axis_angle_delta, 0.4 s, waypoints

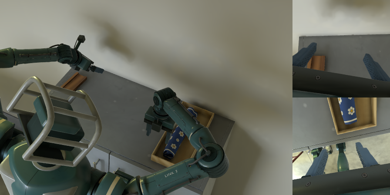R 407 -210 166, -1 1 -100, 0 -100 -1, 66. L 654 220 137, 68 -19 -71, -28 -96 -1, 110. Base. Camera -602 -533 1483, 64 25 -73, 43 -90 7

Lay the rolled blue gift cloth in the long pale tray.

done
